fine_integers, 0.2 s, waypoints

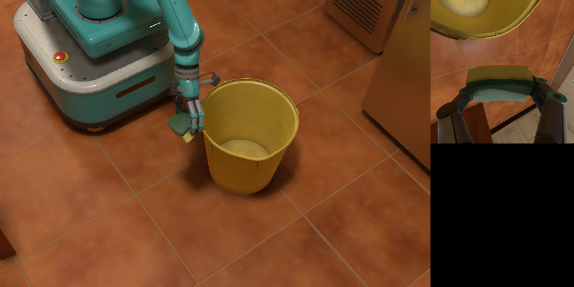R 550 -19 343, 39 -25 -88, 91 -5 42, 75, tips 0 -47 122, 10 43 123, -10 42 123. Camera 1228 -474 1417, -45 36 -82, 58 81 4
55011,-1857,34273,19832,17841,1739,7520,0,-4695,12153,967,4293,12298,-967,4238,12309

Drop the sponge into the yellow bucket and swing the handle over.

55838,6145,34273,20547,16918,2431,5995,0,-4210,12199,967,3855,12327,-967,3884,12330
